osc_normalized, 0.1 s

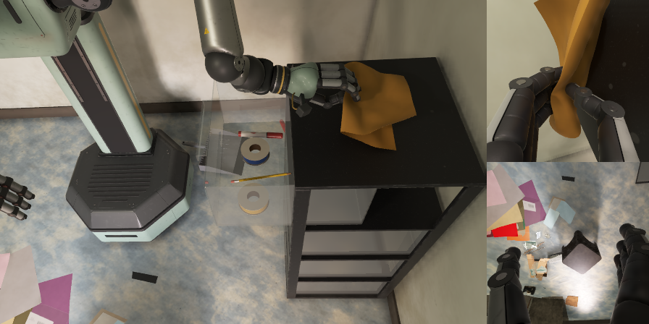R 554 78 938, 0 0 -100, 0 100 0, 126, tips 0 -75 145, 23 74 147, 0 74 147, -23 74 147. L 304 824 961, 1 96 -28, 0 -28 -96, 0, tips 0 5 142, 23 -7 145, 0 -12 148, -23 -7 146. Camera 896 646 1560, -57 -7 -82, -2 100 -8

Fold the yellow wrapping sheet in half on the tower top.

[0.000, 0.000, 0.000, 0.000, 0.000, 0.000, -1.00, 0.000, 0.000, 0.000, 0.000, 0.000, 0.000, 0.000, 0.000, 0.000, 0.000, 0.000, 0.000, -0.005, -0.048, -0.033, -0.052, -0.003, -0.005, 1.00, 0.000, 0.000, 0.000, 0.000, 0.000, 0.000, 0.000, 0.000, 0.000, 0.000, 0.000, 0.000]
